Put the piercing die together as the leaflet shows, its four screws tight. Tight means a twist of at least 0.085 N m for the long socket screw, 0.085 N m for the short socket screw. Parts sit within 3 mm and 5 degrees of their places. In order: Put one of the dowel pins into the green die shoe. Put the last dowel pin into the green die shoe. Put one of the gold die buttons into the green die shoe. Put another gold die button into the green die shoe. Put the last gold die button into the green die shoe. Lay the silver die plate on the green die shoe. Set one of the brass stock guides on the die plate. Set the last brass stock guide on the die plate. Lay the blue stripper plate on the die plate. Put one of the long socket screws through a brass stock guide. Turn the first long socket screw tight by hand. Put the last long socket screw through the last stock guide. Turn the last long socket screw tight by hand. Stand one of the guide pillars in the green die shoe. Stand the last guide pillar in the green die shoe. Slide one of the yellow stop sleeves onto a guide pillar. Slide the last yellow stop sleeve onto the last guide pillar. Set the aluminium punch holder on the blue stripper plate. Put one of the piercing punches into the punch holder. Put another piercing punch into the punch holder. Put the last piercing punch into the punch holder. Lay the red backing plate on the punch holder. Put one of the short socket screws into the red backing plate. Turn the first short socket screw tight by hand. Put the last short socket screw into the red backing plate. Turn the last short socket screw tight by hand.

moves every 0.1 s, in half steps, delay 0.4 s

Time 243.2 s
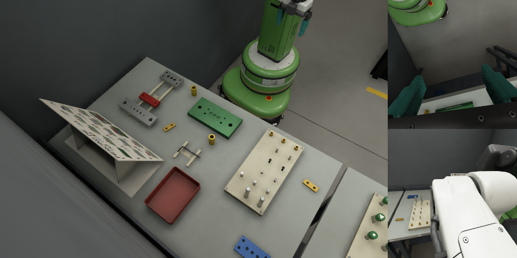C558 R584681479500600500571500429094e635641541

hold
B502502501
B509507503
B518514506
B525521510
B531527512
B536531514
B540534516
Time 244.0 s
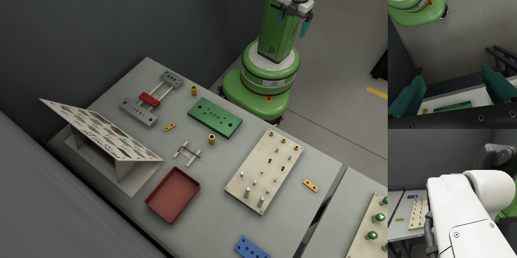C558 R584681476500600500571500430094e635641539

B542536516
B541535515
B539533515
B535530514
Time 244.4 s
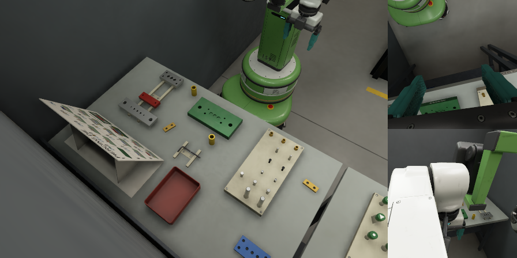C558 R588681456500600500574500433094e636641522

B529525511
B522518508
B514511505
hold
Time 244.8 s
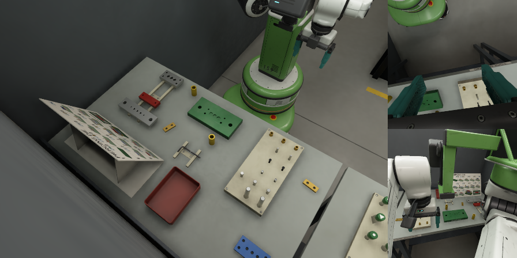C558 R593681432500600500577500436094e638641501

hold
hold
hold
hold
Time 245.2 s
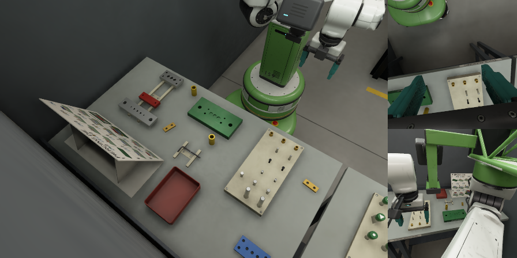C558 R595681421500600500578500438094e639641488

hold
R500496500
R500484500e500484500
R500468500e500468500
R500454500e500456500
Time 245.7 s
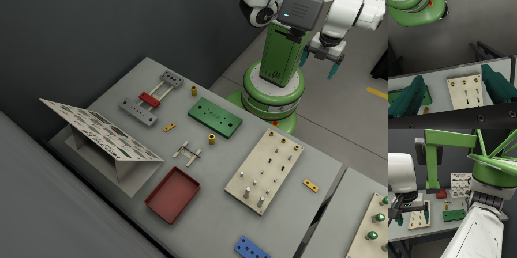C558 R595681421500600500578500438094e639641488

R500448500e499454498
R500456500e500460500
R500466500e500466500
R500468500e500468500
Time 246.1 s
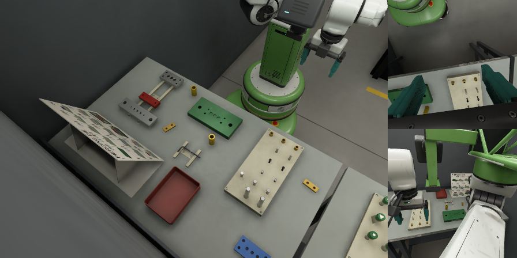C558 R595677421500600500578500438094e639638488

R500468500e500468500
R500466500e500468500
R500468500e500468500
R500468500e500468500
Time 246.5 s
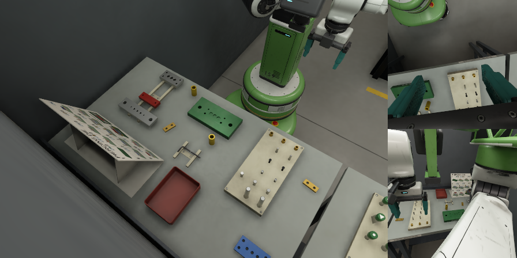C558 R595667421500600500578500438094e639627488

R500470500e500468500
R498470501e501468502
R498478501e501474502
hold
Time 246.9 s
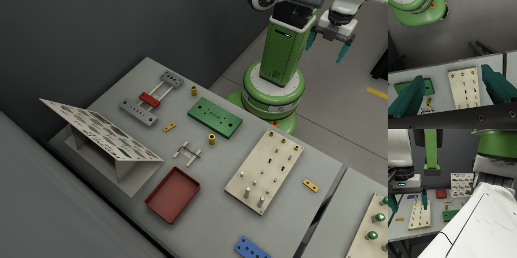C558 R595660421500600500578500438094e639620488

hold
hold
hold
hold
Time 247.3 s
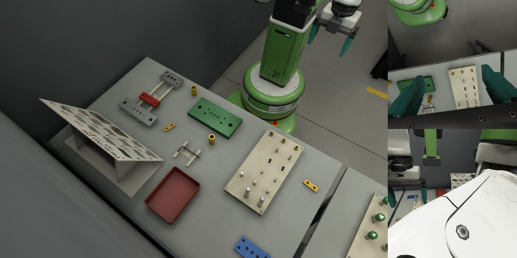C558 R595655421500600500578500438094e639615488

hold
R500504493500504500500
R499512479498514501500
R493522462498524504500e505514466
R489534446498534504500e508520451
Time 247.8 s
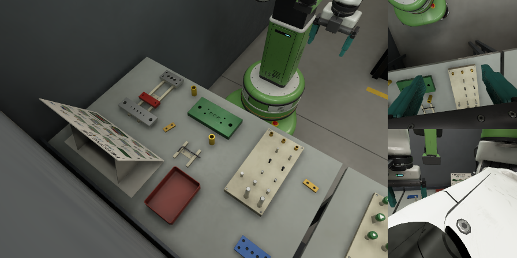C558 R595655421500600500578500438094e639615488

R485546432496544505500e505530434
R477558423495554503500
R469568418495560503500
R462580413496566500500e490546406
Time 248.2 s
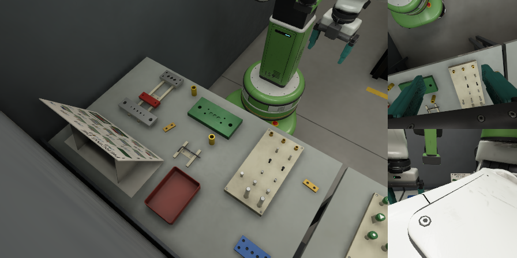C558 R594659414498600499567501426094e640618481

R454588416496570500500e485540404
R446596422496572498500e476546402
R444600431496572498500e471552408
R441594440497570495500
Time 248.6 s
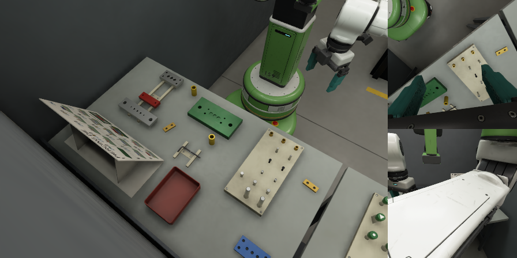C558 R589672399495600498535500406094e641626468

R443592452497564495500
R448582464500558496500
R457568475500550496500
R466552483498538497500
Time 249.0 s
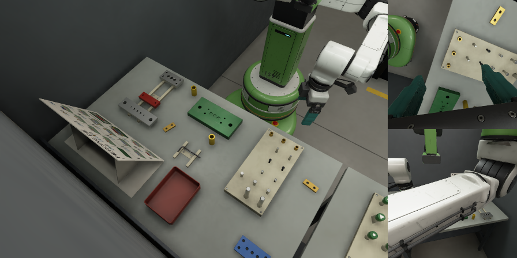C558 R578692383495600499483498402094e636636447

R478534490499524498500
R488516496499512498500
hold
hold
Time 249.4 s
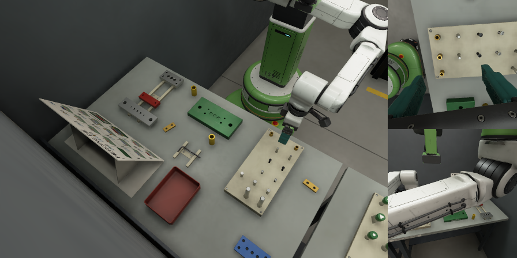C558 R567710375499600500443500418094e627645431

hold
hold
hold
hold
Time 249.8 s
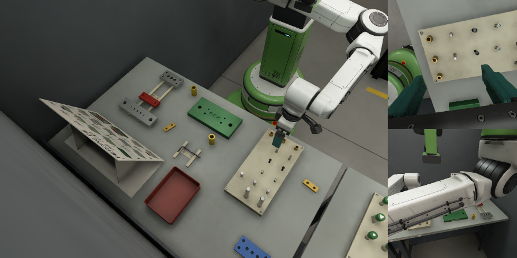C558 R565713375500600500438500421094e626646429

R502498499
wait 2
R500500500
R500502500500500500460
R499518498500500500460
R498536497500500500460
R495558496
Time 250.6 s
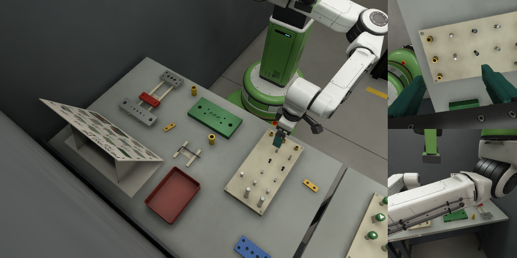C558 R565712374500600500439500421094e626646430

R494570494
R496562493500502500460
R498542497500502500460
R499522498500500500460
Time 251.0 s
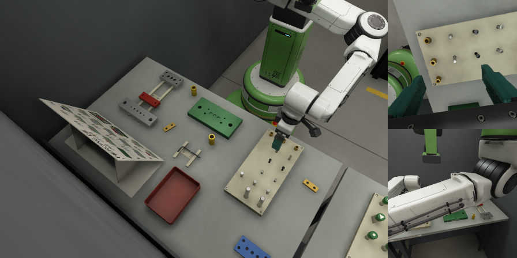C558 R565718374500600500439500421094e626648429

R500508500500500500463
hold
hold
hold
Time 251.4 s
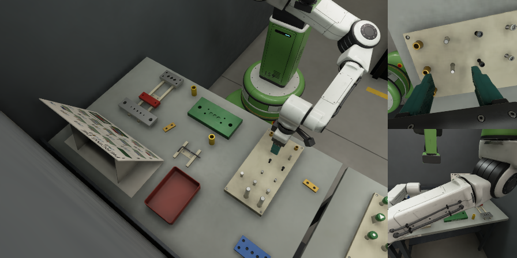C558 R565730373500600501438500422054e623655429

R500516500
R500532500497498499500
R500536500
R502530499
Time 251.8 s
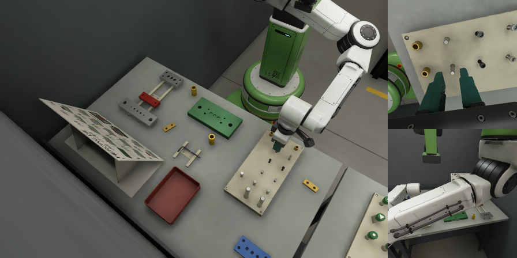C558 R564730373500600501438500422026e623655429

R500520500
hold
hold
R500498500500500500474
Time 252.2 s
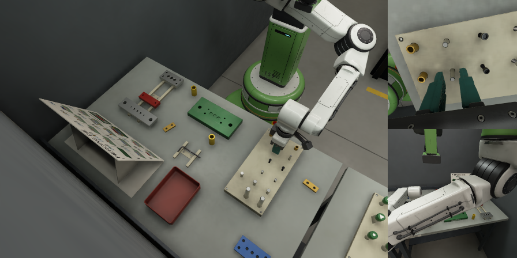C558 R565736373500600499439500421026e622658430

hold
hold
hold
hold
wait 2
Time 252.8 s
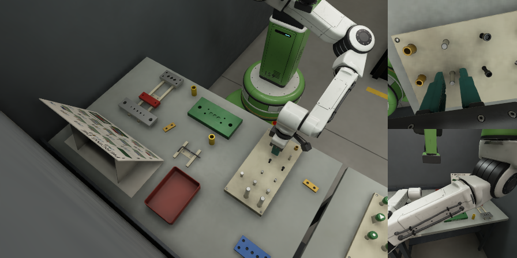C558 R564738373500600500438500421026e621660430

hold
R500496500
R500480500e504484495
R498460501e509474495
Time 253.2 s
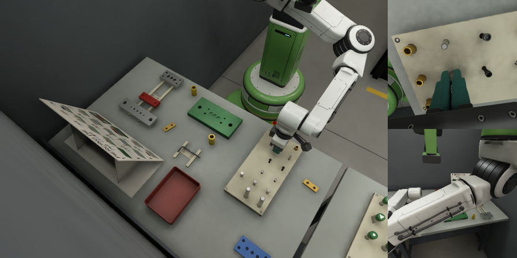C558 R565738373500600500439500421007e621660430

R491444508e509472495
R476440519e508474493
R450454537e499484487
R427474553
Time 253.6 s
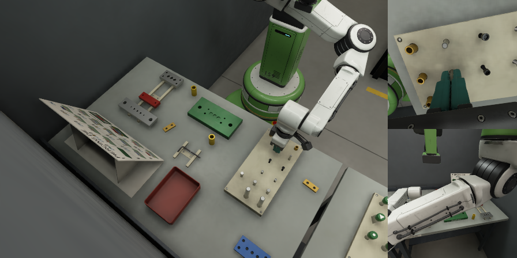C558 R564734373500600499438500421007e622657429

R414488563
R409496566
R407500567
R407500567
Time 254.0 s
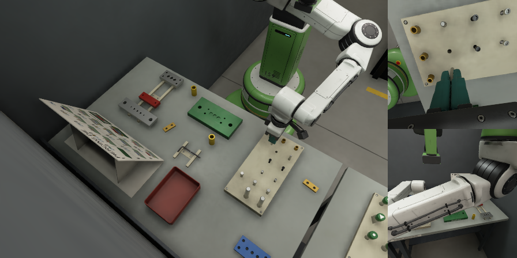C558 R557724378500600499439499421007e623653428

R407500567
R407500567
R407500567
R409500566
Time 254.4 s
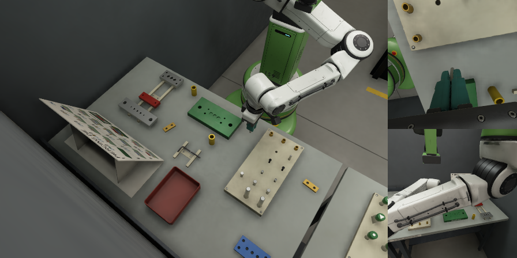C558 R537724392500600499439500421007e616658421

R409500566
R411502565
R418514561
R430526551
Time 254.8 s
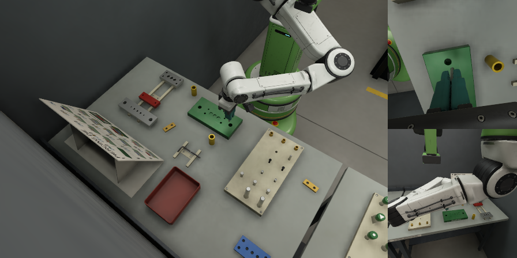C558 R517724407500600499439500421007e602665411

R457532533
R480530514
R495518503
hold
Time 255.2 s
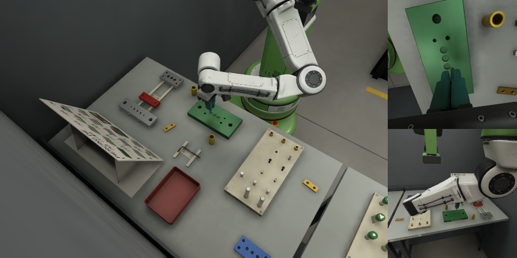C558 R499726420500600500439500421007e582674404

hold
hold
R500502500
R501506502
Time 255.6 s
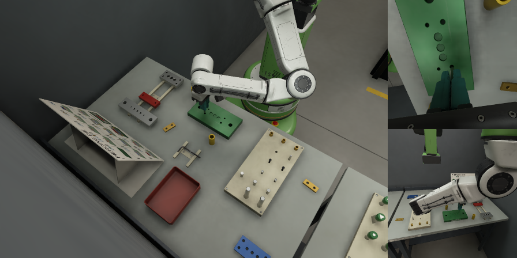C558 R495731423500600500439500421007e575679404

R501508502
R502510499
R500510500
R500510500
R500508500
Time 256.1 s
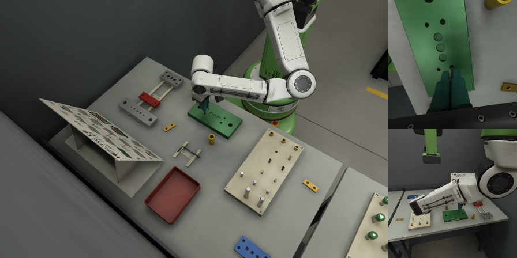C558 R495732423500600499439500421007e575679404

hold
R500502500
hold
hold
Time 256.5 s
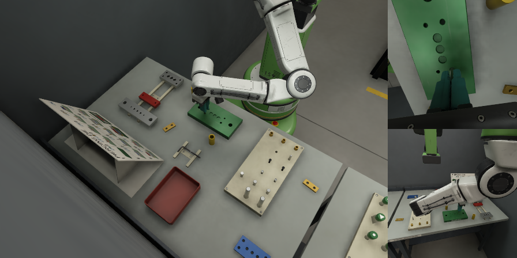C558 R495734423500600500438500421007e576679405

R500506500
R500512500
R500512500
R500510500500502500510
R500506500
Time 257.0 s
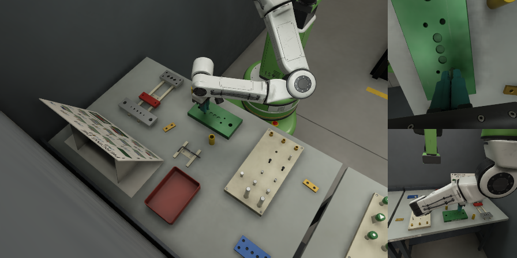C558 R495735423500600500439500421007e576680405

hold
hold
hold
R500500500
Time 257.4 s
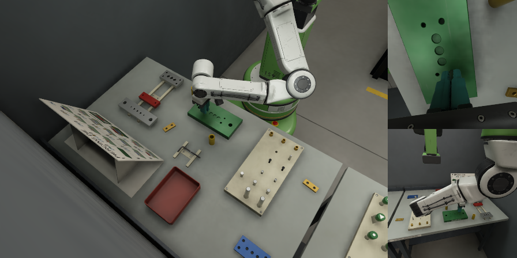C558 R495737423500600499438500422007e576680406

R500496500
R500482500
R503464498
R520454486
R539454472500500500509
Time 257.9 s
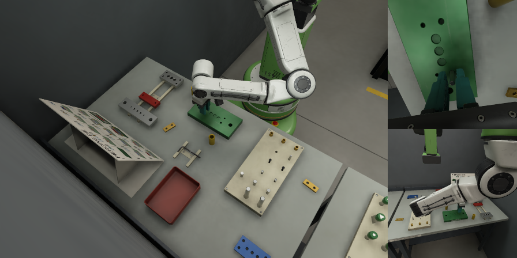C558 R495737423500600499438500422017e576680406

R562468456
R578484444
R586494437
R587498436
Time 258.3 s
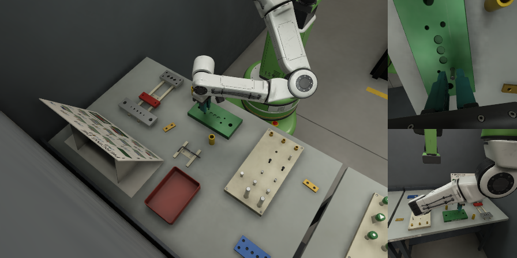C558 R498730421500600499438499422017e580676404

R587500436
R587500436
R587500436
R587498436
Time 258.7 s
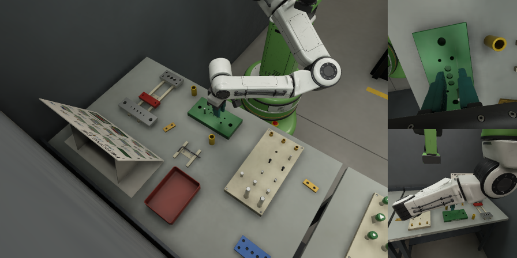C558 R514726409500600499438499422026e600666410

R587498436
R588500433
R589500435
R587500436
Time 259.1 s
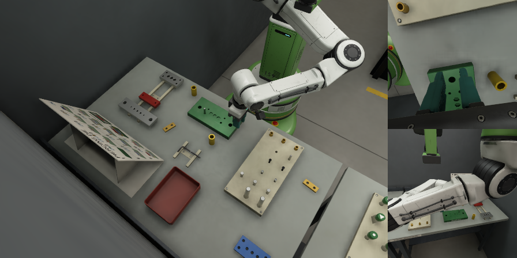C558 R531726397500600500438500422026e611660416

R587500436500498500500
R586500437
R579504441500500500500
R570508449
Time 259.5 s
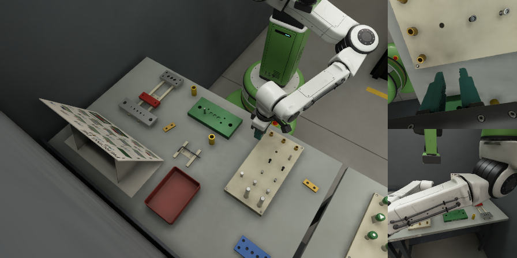C558 R550726383500600500438500422026e620654424

R547514465
R525516480
R509512492
hold
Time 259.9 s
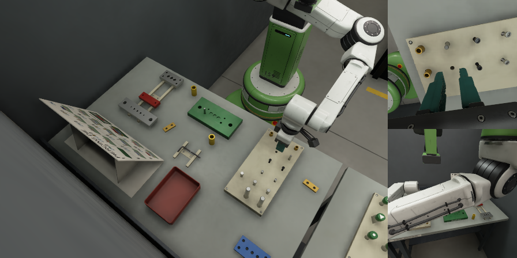C558 R568727369500600500438500421026e624651428

hold
hold
hold
R501516502
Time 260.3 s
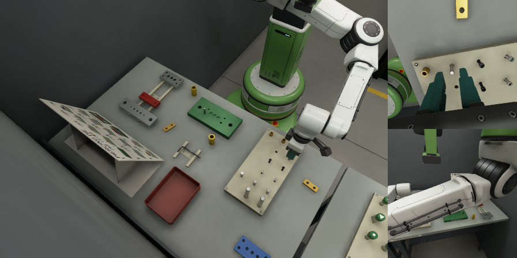C558 R575730364500600500438500421026e623652428

R501534502
R498540501
R500532500
R500518500
hold
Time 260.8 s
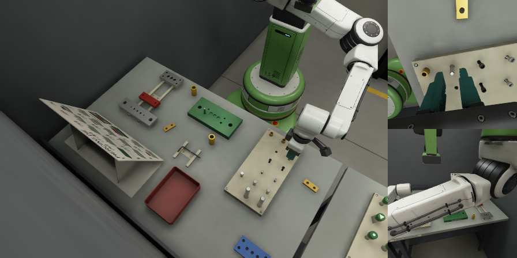C558 R575732364500600500438500421026e623654429

hold
R500498500500500500474
hold
hold
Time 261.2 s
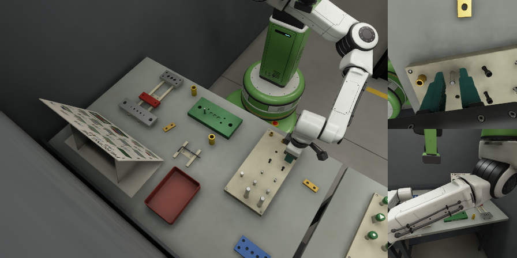C558 R575738364500600500438500421026e622657429

hold
hold
hold
hold
hold
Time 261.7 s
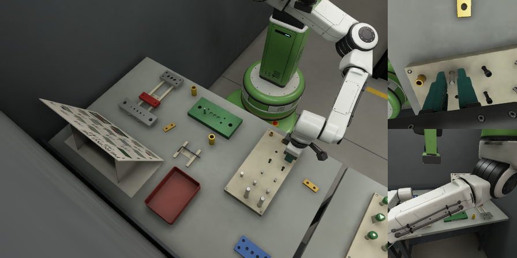C558 R575738364500600500438500421016e622657428

R501496502
R501482502
R500464500
R495448503
R487442510e511468498
